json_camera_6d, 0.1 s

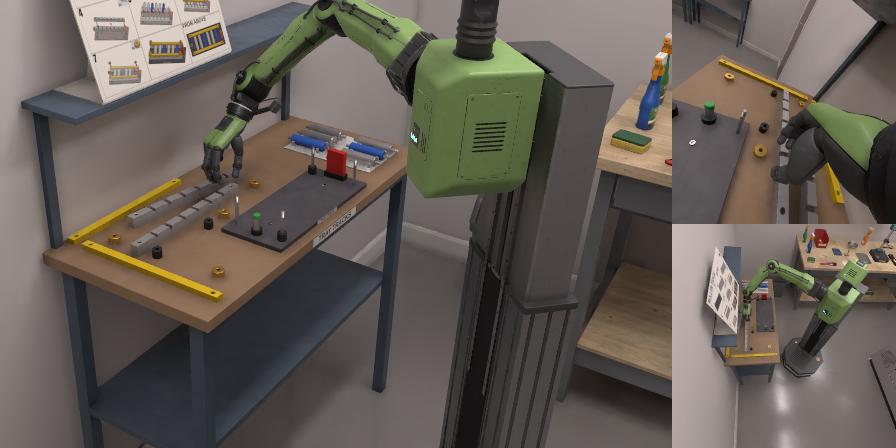R -257 -114 1977, 0 91 41, -71 29 -64, 35, tips 15 22 124, 24 71 126, 6 72 125, -10 40 66. Base. Camera 964, 5 -87 -49
{"arm": {"position": [-0.257, -0.114, 1.977], "rotation": [0.705, 0.288, -0.647, -0.709, 0.291, -0.643], "gripper": 0.035, "thumb": [0.015, 0.022, 0.124], "index": [0.024, 0.071, 0.126], "middle": [0.006, 0.072, 0.125], "ring": [-0.010, 0.040, 0.066]}, "base": [0.000, 0.000, 0.000]}

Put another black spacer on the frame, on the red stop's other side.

{"arm": {"position": [-0.274, -0.108, 1.931], "rotation": [0.724, 0.280, -0.631, -0.690, 0.289, -0.664], "gripper": 0.035, "thumb": [0.015, 0.022, 0.124], "index": [0.024, 0.072, 0.126], "middle": [0.006, 0.072, 0.125], "ring": [-0.010, 0.040, 0.066]}, "base": [0.000, 0.000, 0.000]}
